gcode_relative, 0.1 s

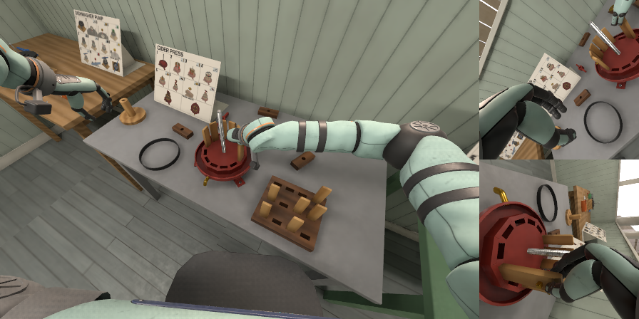R 526 38 188, 54 -19 -82, 34 94 0, 7, tips 13 29 104, 20 49 105, 6 48 105. L 437 385 366, 7 19 -98, -93 37 0, 27, tips 13 -20 104, 20 -59 105, 5 -59 105. Base. Camera 112 7 645, 59 5 -81, 7 -100 -1

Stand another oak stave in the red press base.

T1 G91 G1 X0.0 Y0.0 Z0.0 A0.0 B0.0 C0.0 S0.0
T1 M100 (index) -0.6 -1.2 -0.6
T2 G91 G1 X0.0 Y0.0 Z0.0 A0.0 B0.0 C0.0 S26.4
